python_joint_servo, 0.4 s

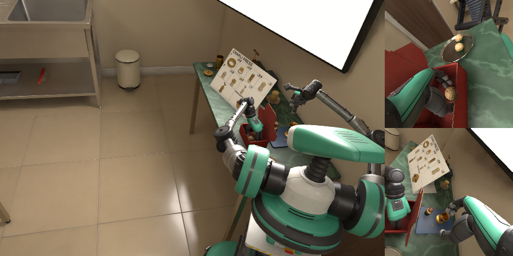R joints 114 8 -80 75 66 -86 59, 596 79 1052, 0 0 -100, 99 12 0, 45, tips 15 17 125, 24 77 125, 7 77 126, -10 40 66, -21 39 59. L joints 73 30 -49 51 91 -103 -103, 574 229 784, 0 0 -100, 47 88 0, 45, tips 15 -17 124, 24 -77 126, 6 -76 126, -10 -42 58, -22 -41 53. Torso joints 181. Base. Camera -661 261 1920, 70 19 -68, 34 -94 10
right.servo_j([1.989, 0.144, -1.388, 1.314, 1.158, -1.499, 1.030])
right.gripper.move(0.045)
right.move_thumb(0.015, 0.017, 0.125)
right.move_index(0.024, 0.077, 0.125)
right.move_middle(0.007, 0.077, 0.126)
right.move_ring(-0.010, 0.040, 0.066)
right.move_little(-0.021, 0.039, 0.059)
left.servo_j([1.274, 0.531, -0.849, 0.886, 1.589, -1.789, -1.793])
left.gripper.move(0.045)
left.move_thumb(0.015, -0.017, 0.124)
left.move_index(0.024, -0.077, 0.126)
left.move_middle(0.006, -0.076, 0.126)
left.move_ring(-0.010, -0.042, 0.058)
left.move_little(-0.022, -0.041, 0.053)
torso.move(0.181)
base.move(0.000, 0.000, 0.000)

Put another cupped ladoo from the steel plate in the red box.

right.servo_j([1.989, 0.145, -1.388, 1.316, 1.158, -1.499, 1.031])
left.servo_j([1.296, 0.550, -0.830, 0.933, 1.602, -1.828, -1.745])
left.gripper.move(0.046)
left.move_thumb(0.015, -0.016, 0.124)
left.move_middle(0.006, -0.077, 0.126)
left.move_ring(-0.010, -0.041, 0.063)
left.move_little(-0.022, -0.040, 0.058)
